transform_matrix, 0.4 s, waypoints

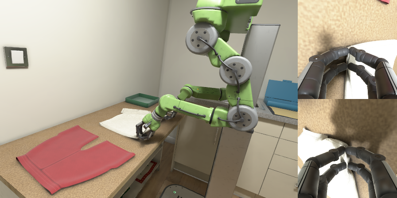R 312 -154 35, 50 0 -86, -85 18 -49, 0, tips 18 -10 144, 18 4 142, -18 7 143, -18 -8 144. L 317 189 33, 50 0 -86, 86 0 50, 0, tips 19 9 144, 18 -4 142, -18 -7 143, -18 8 144. Base. Camera -44 867 466, 43 -86 -28, -88 -47 10
right matrix: -0.155 -0.851 0.502 0.312 -0.984 0.180 0.001 -0.154 -0.092 -0.494 -0.865 0.035; gripper: 0.000; thumb: 0.018 -0.010 0.144; index: 0.018 0.004 0.142; middle: -0.018 0.007 0.143; ring: -0.018 -0.008 0.144
left matrix: 0.004 0.865 0.502 0.317 1.000 -0.002 -0.003 0.189 -0.002 0.502 -0.865 0.033; gripper: 0.000; thumb: 0.019 0.009 0.144; index: 0.018 -0.004 0.142; middle: -0.018 -0.007 0.143; ring: -0.018 0.008 0.144
base: 0.000 0.000 0.000

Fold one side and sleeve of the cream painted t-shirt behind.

right matrix: -0.156 -0.851 0.502 0.313 -0.983 0.181 0.001 -0.153 -0.092 -0.493 -0.865 0.035; thumb: 0.019 0.018 0.127; index: 0.018 -0.030 0.116; middle: -0.018 -0.030 0.116; ring: -0.018 0.031 0.115
left matrix: 0.003 0.866 0.501 0.318 1.000 -0.002 -0.003 0.190 -0.001 0.501 -0.866 0.033; thumb: 0.019 -0.019 0.126; index: 0.018 0.030 0.116; middle: -0.018 0.030 0.116; ring: -0.018 -0.031 0.116
